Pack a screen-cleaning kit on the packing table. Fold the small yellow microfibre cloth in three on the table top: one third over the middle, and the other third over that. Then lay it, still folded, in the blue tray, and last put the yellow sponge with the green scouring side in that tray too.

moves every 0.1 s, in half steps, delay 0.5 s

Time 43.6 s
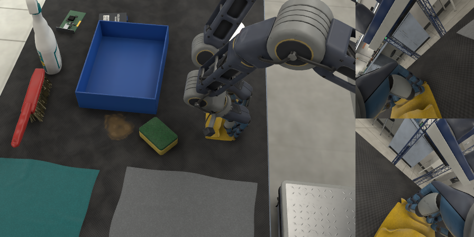C554 R547733438503600499594497465000t512530604i517540605m503539605r490538602e565621456 L544734413503600501401503488000t512472604i518462604m504462604r489462602e557623388

R476498505499500492500 L478496500499500492500t501488497
R476502505499500492500 L479500501497500493500
R478504504499500492500 L481504501497500493500
R479508501500500494500 L483508500499500492500m500503499
R484512502500500494500 L487514500500500494500
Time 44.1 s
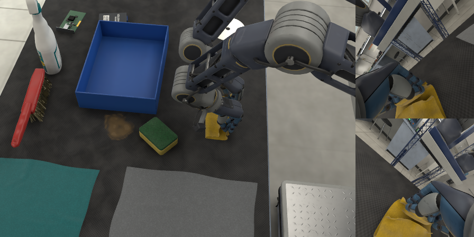C554 R542729439510600498593490465000t512530604i517540605m503539605r490538602e564624455 L539730414510600500401510487000t512472604i518461604m504462605r489462602e556625387

R490516502500500496500 L491518499499500496500
R492516501t502511497i500494498m500498499r499501500 L494516500499500498500t502489497i499506498m501501499r500499500
R494510502t501505498i501501499m500504499r499506500 L493510498t501494498i500498500m500495500r500493501
R494506502t501499500i501509501m500511500r500509500 L495506498t501500500i500488502m500488501r500489500
R494502502t501496500i500510500m500512500r500511500 L495504498t501502500i500488501m500488500r499486501
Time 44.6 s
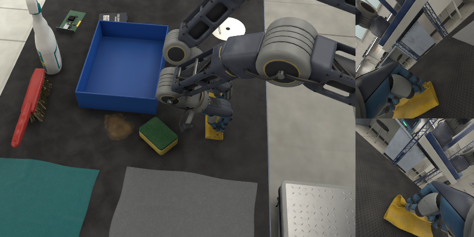C554 R536730440517598497592483465000t512530604i517540605m503539605r490539602e561633453 L534731414517598499402517487000t512471605i518461604m503462605r489462602e553635387

R496500501i500510500m501510500 Lt501503500i500485501m501489500r500492500
R500498500i500505500m500504500r500505500 L497498499i500488499m501492500r500495500
R502486499t500499500 L502488499i500496499m500496500
R504468499m500499500 L504470500t500503501i500502500m500500501r500499500
R508458499 L507456497t500499500i500501499m500499500r500503500
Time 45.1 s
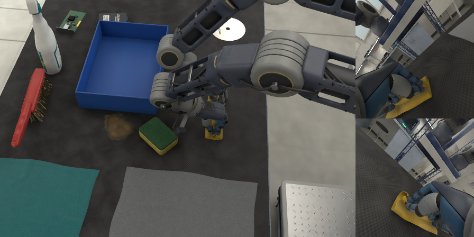C554 R533734440519598497592481465000t512531604i518543605m503544605r489544602e559639452 L531735414519598498403519487000t512471604i518459605m503458605r489456602e552642388

R510454505 L510454492t500494499i500503499m500501500r500504500
R511462507 L510464492t500499500i500501500m500502500r501500500
L505482496r500498500
L501494497
L502498499
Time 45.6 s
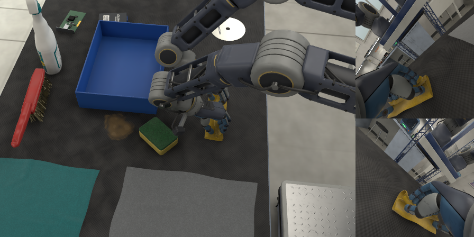C554 R532731441519598497592481465013t513527604i518552605m503552605r489552602e559637452 L531732414519598498403519487015t513474604i518446605m504446605r489447602e552640387

R502498499
R499504498 L503502503
R492514495 L507510508e500512511
R491522493 L508518510e502516516
R493524494 L505520507e497522510
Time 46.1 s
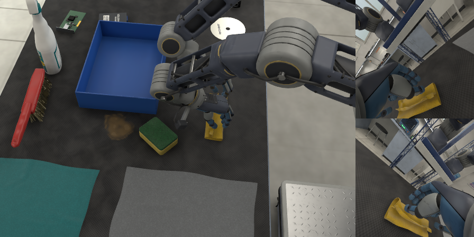C554 R534724442519598497592481465013t513527604i518552605m503552605r489552602e561631454 L532725413519598499403519487012t513473605i518448605m504448605r489448602e553633386

R497522497 L500520504e496526506
R499520498500500500500 L490518502
R502518499 L484514502
R504514499 L485514499
R502508499 L489510500
